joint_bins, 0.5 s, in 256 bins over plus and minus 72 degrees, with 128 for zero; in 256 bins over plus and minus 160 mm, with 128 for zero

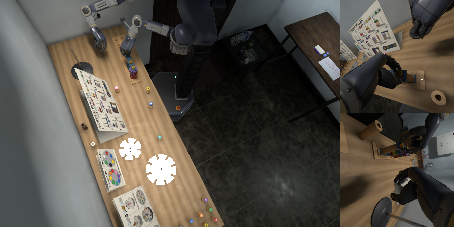R joints 6 72 -78 25 117 -87 -147, 583 -8 134, 25 44 -86, -86 50 0, 32, tips 15 23 124, 24 70 125, 6 71 126, -10 40 66, -22 39 60. L joints 81 -51 -99 95 -83 -83 62, 397 22 138, -1 -1 -100, -62 -78 1, 17, tips 16 -32 124, 24 -63 125, 6 -63 125, -10 -40 61, -21 -40 56. Torso joints 652. Base. Camera 304 948 1393, -14 -34 -93, -99 6 13

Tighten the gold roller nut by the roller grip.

128 128 128 127 128 128 128 86 128 128 128 128 128 128 128 128 128 128 128 128 128 128 128 118 161 140 162 219 138 13 4 128 128 128 128 128 128 128 128 128 128 127 125 127 128 126 128 128 128 128
